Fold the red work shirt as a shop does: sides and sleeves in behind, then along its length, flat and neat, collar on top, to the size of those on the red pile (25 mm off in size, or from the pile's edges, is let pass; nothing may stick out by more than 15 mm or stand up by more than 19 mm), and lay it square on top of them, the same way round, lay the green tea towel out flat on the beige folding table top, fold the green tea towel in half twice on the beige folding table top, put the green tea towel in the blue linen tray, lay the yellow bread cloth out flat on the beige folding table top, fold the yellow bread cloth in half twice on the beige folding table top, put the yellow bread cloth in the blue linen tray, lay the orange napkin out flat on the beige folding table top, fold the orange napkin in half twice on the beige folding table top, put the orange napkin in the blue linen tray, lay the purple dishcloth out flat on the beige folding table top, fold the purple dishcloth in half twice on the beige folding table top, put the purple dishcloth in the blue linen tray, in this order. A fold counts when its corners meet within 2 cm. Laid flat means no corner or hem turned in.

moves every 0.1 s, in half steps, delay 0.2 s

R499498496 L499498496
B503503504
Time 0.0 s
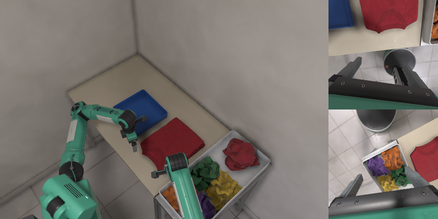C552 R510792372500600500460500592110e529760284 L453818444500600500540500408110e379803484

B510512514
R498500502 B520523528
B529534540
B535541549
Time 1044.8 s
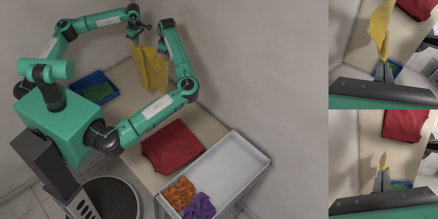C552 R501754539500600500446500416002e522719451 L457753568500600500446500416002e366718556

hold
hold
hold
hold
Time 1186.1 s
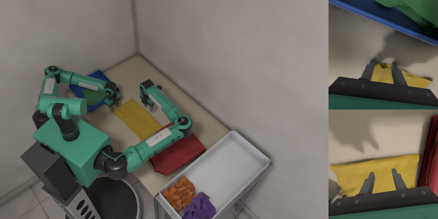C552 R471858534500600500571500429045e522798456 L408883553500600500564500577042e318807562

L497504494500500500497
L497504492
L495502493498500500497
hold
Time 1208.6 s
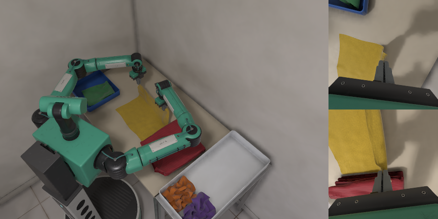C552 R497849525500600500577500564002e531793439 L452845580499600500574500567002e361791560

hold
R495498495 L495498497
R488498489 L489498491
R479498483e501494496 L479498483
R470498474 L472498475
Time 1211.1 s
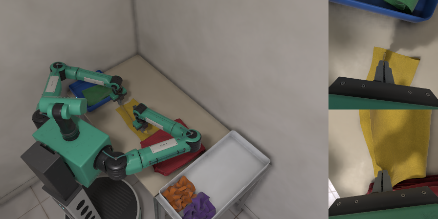C552 R462871495500600500577500564002e532804437 L419870552499600500574500567002e328801563

R493524493 L493526493
R495514495 L495518495
hold
R498500498
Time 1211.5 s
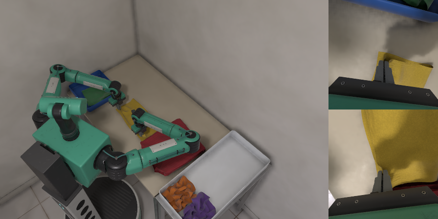C552 R459879494500600500577500564002e531807438 L416878549499600500574500567002e326805563

hold
hold
hold
R500500498500500500510 L500498498500500500514
L500498498500500500510
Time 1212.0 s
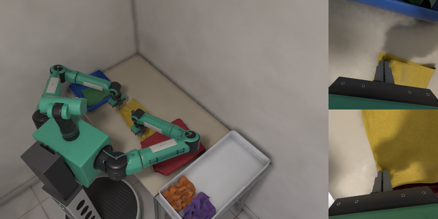C552 R459880493500600500577500564002e531808438 L416880549499600500574500567002e326806563

hold
hold
hold
hold
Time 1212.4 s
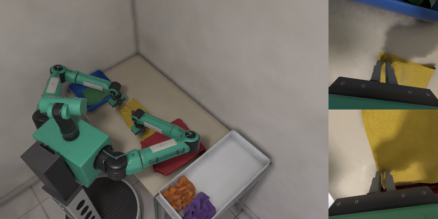C552 R459880493500600500577500564012e531808438 L416880549499600500574500567012e326806563

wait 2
R495498497 L497498496
R493496493 L495496495
R491494491 L491492493
R488490489 L491486493
R487482492 L491480491
R487474492500500500504 L491474491500500500504
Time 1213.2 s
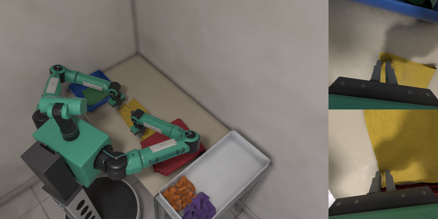C552 R458879492500600500577500564012e531808438 L415879548499600500574500567012e326806563

R489468495 L493470495
R490466497 L494468497
R492466501 L495470497
R494466501500500500503 L495472497500500500503
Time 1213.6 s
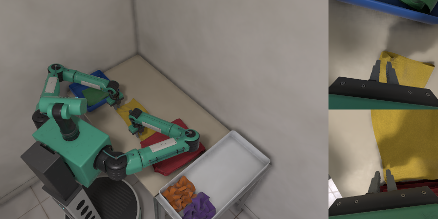C552 R455874491500600500576500564016e531805439 L414873547499600500574500567016e323803563

R494466503 L496472499
R492464503500500500503 L494472499500500500503
R492464503 L496474499
R492464503 L496474501500500500503
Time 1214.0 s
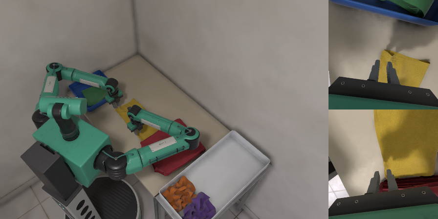C552 R454868492500600500577500564019e531803440 L413868547499600500574500567019e322801563

R492466503 L496472501
R492466503500500500506e495476511 L494474499500500500503
R492466503 L496474499
R494466503 L496474499
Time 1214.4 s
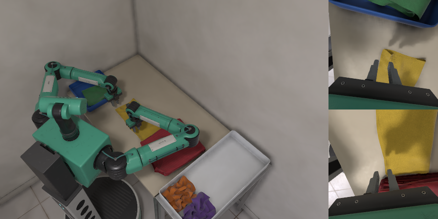C552 R452861493500600500577500564022e530799442 L412863548499600500574500567025e321799563

R494470503 L496476501
R494474503 L496480499
R496482501 L498486498
R498488500500500500505 L498492498500500500505
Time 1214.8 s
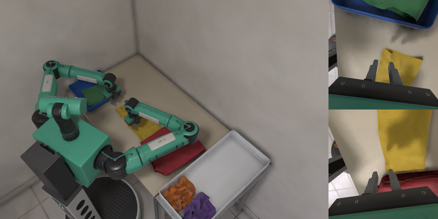C552 R451853494500600500577500564028e529794444 L411858548500600500574500567028e319796563

hold
L500496498500500500497
hold
R500498498500500500505 L500498498
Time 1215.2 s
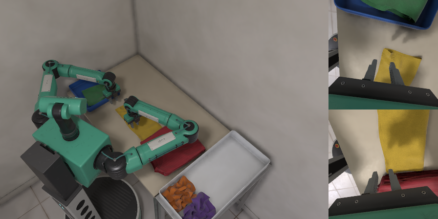C552 R451851494500600500577500564028e529793444 L411856548500600500574500567031e319796563

R500498498500500500505
R500498498500500500497
hold
hold
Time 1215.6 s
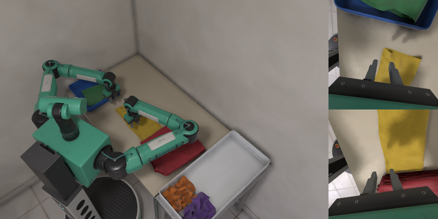C552 R451851494500600500577500564033e529793444 L411856548500600500574500567030e319796563

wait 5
R502500502502504500500 L500498498500504500500
R505500509502508500505 L498498498500508500505
R509498521500516500500 L496498499500514500500
R510498531500522500500 L495498497500520500500
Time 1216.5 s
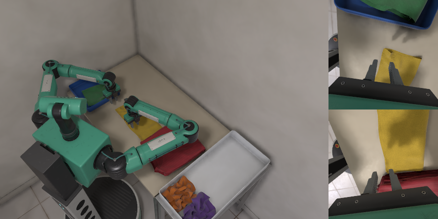C552 R451851495500600500577500564030e529793444 L411856548500600500575500567030e319796563

R514498541500528500500 L494500497500526500500
R517500548500532500500 L494500497500530500500
R519498550500536498500 L492498497500532500500
R519498548500536498505 L494498497500532500505e496494501
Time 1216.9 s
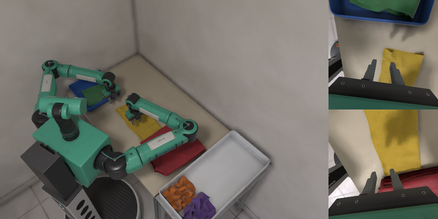C552 R454851502500600500587500549035e527793447 L410856548499600500585501553035e318796562

R519498548502534500500 L494498497500534500500
R519498550502534500500 L494498497502534500500
R519500550500534500500 L492500497500532500500
R517498550500534500500 L492498497500532500500
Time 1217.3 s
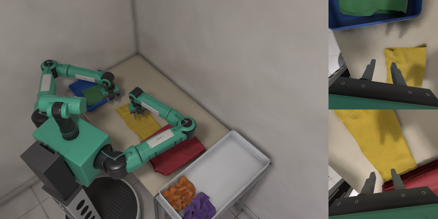C552 R457851512500600500596500528040e526793449 L408856548500600500594500534040e317795562

R515500550502534500500 L494498497500532500500
R511502549502534500500 L495500497500532500500
R505504548502534500500 L496500499500532500500
R497504549502532500500 L498502498500534500500
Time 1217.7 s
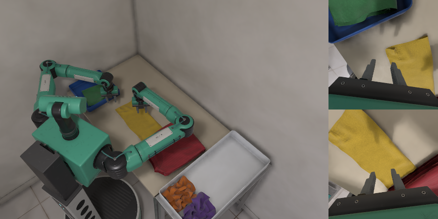C552 R461852523500600499600500503040e523793454 L407856547500600500599500511040e316795562

R489506550500532500500 L500504498500534500500
R482508549500530500500 L502506498500534500500
R480510547502530498500 L502506500500534500500
R480510547502530498500 L504506499502534500500
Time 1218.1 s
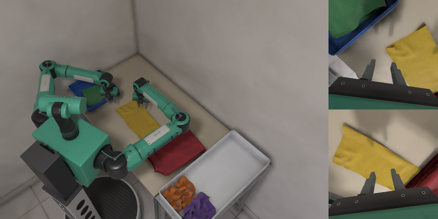C552 R461853534500600499598500479040e518794460 L407857547500600500599500487040e315796562

R478512547500530500500 L504506497502534500500
R476512548500530500500 L504506497500534500500
R476510550502530500500 L502506500500534500500
R476510550502530500500 L504508499500534500500e508498503
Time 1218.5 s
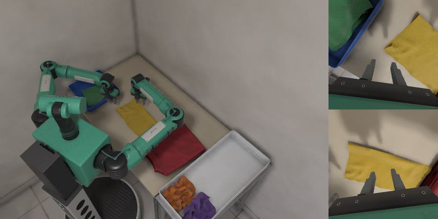C552 R456856546500600499590499456040e508796471 L407859548500600501592500460040e316797562

R475518550502532500500e451510539 L506514499500536500500
R470528548502530500500 L510520501500534500500
R464536547502526500500 L512528502500528500500
R460548544500522500500 L514538502500522500500
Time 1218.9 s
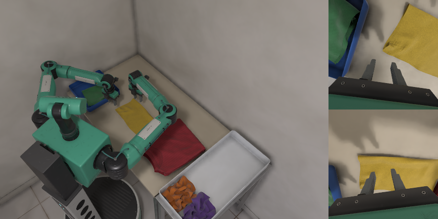C552 R451860557500600499577499437040e498798479 L408862548500600500578500438040e317797562

R459550540502516500500 L517540506500518500500
R462546533502514500500 L515540506502514500500
R473536522502510500500 L513528504502510500500
R484522512502506500500 L508518501500506500500
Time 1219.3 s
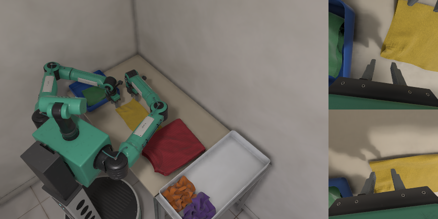C552 R442870566500600499567499426040e486804486 L411870550500600500568500426040e321801563

R492508503 L504506497
hold
hold
R502498498
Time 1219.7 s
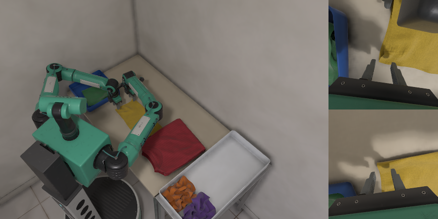C552 R439874569500600500564500423040e482806487 L413874550500600500565500424040e322803563

hold
hold
L502498498
R502498498 L504498497
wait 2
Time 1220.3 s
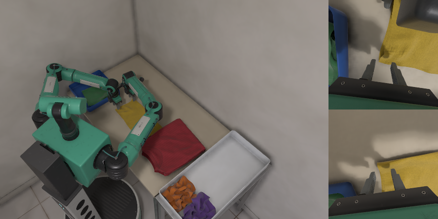C552 R439874569500600500564500424040e482806487 L413874550500600500565500424040e322803563

hold
R499502496 L500502498
R500508498498500500500 L500508498
R500516498498500498500 L500516498500500498500
R498522500497500496500 L500524498497500496500
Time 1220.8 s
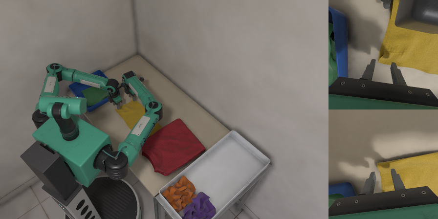C552 R439875569500600500564500424040e482807488 L413874550500600500565500424040e322803563

R498526500 L500528498
R498526500498500498500 L500526498498500498500
R500520498498500498500 L502518498
R500512498 L500512498498500498500
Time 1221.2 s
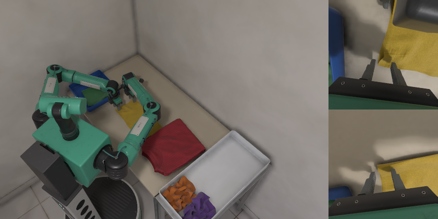C552 R439879570502600498564497424040e479809488 L413879550501600499565498424040e322806562

R500504498 L499506496
hold
hold
hold
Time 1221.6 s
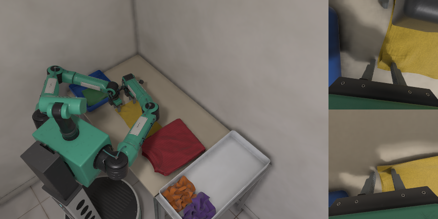C552 R438882570503600497564496424040e477810489 L413882550503600497565496424040e321808562

R501500496
R501504496 L500502498
R500506498 L500506498
R500506498 L502508498
L502508498
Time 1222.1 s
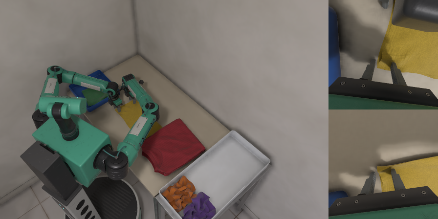C552 R439883570503600497564496424040e477811489 L413883550503600497565496424040e321808562

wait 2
R500508498
L502506498
R500506498
hold
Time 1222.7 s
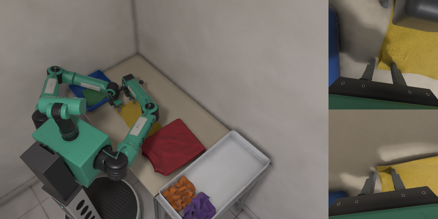C552 R439883570503600497564496424039e477811489 L413883550502600497565496424040e321808562

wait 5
L502506498500502500500
R500506498498500498500 L502506500500502498500
R500508498 L502506500498502498500
hold
R501508496498500500496 L502508498500502498496
L504508497
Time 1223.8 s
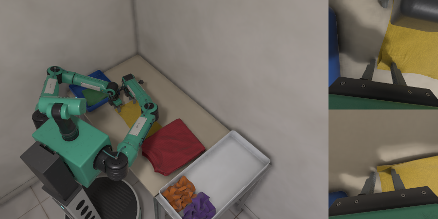C552 R439883570503600496564495424039e476811489 L413883550503600497564496424040e321808562

R503506494498500498496 L505506493498502498496
R505508493 L507506493
R507508491498500498496 L507506491498500498496
R507506489 L507506489
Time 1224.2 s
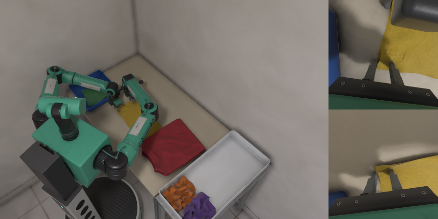C552 R438883570503600496564495424031e477811489 L413883550503600497564495423032e321808562

R509506489495500497496 L507506489498500498495
R509506489 L508506487497500496500
R509506489495500497495 L507506489497500496495
R511508488 L507506489495500497500
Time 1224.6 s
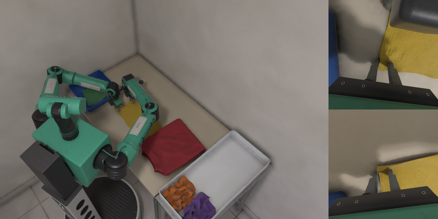C552 R439883570504600496564494424025e477811489 L413883550503600496564495423025e322808562

R509506489495500497495 L507506489495500497495
R511506488 L506506487495500497500
R509506491495500497495 L507506489495500497495
R511508488495500495500 L506506487495500497500
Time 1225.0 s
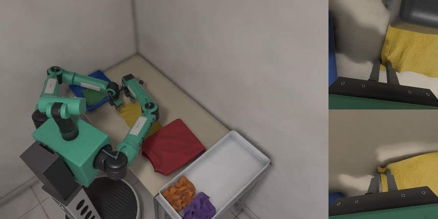C552 R439883569505600494564493424017e477810489 L414883549505600495564493424017e321809562

R509506491495500497496 L507506489495500497496
R511506488 L506506487
R509506491498502498496 L507506489498500498497
R509506491 L507506489
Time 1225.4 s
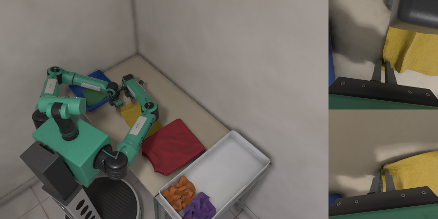C552 R440883568506600492564490424010e477810489 L415883548506600493564491424010e321809562

L503506494500500500495
hold
hold
R501508496500498500490 L499508496
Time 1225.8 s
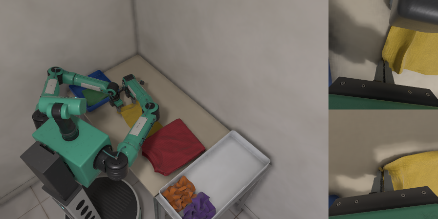C552 R441883566507599491563489423006e478810489 L416883547507599493564490424002e322809562

hold
R502506498502500500500
hold
R502508498
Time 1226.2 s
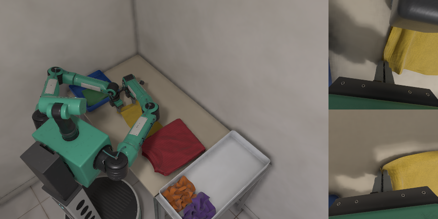C552 R441883566507599491564489424002e478810489 L416883547507599493564490424002e322809562

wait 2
R500504500 L498502498
R500498500 L498496498
R498488500 L496486499
R498476500 L496474501
R496466501505500503500 L494466503503500504500
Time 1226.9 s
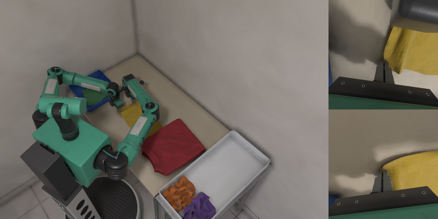C552 R441882567507599491564489424002e478810489 L416882547507599492564490424002e321809562

R494464501509500507500 L494464503507500509500
R495466505511500509500 L496464503509500509500
R497470505509500509500 L496468503507500509500
R494478503507500507500 L497478505505500507500
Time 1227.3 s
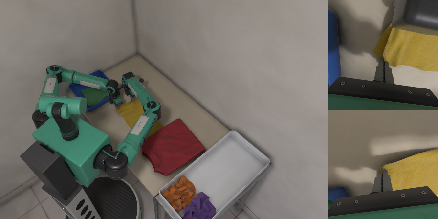C552 R440875568503600497564495423002e481806488 L415875548503600496564495424002e322805563

R496486503505500505500 L496486503505500505500
R498494500
L500496498
R499498496502500500500
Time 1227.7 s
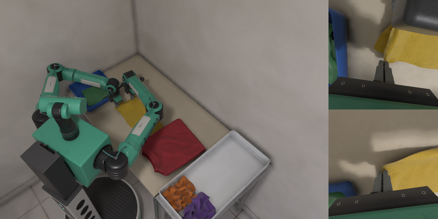C552 R439872569500600500564500423002e483805487 L414872549499600499564500423002e323803563

hold
hold
hold
R500500498
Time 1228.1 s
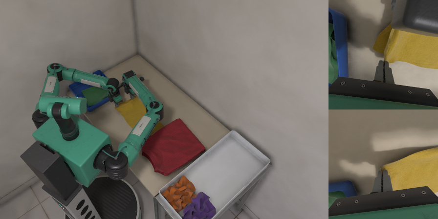C552 R439872569500600500564501423002e484805487 L414872549499600499564500423002e323803563

R500504500
R498510500
R498514502
R497518505
R497522505
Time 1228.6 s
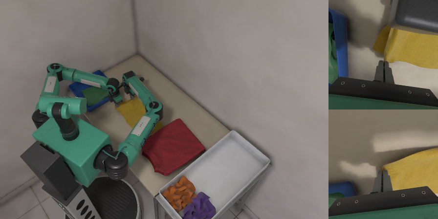C552 R439874569500600500564500423002e483806487 L414872549499600499564500423002e323803563

R497524505
R497522505
R497520505
R499518504
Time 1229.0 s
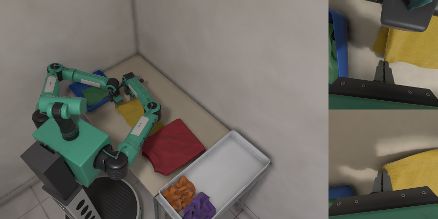C552 R438879571499600500564500423002e480809488 L414872549500600499564500423002e323803563

R500512502
R502514502
hold
hold
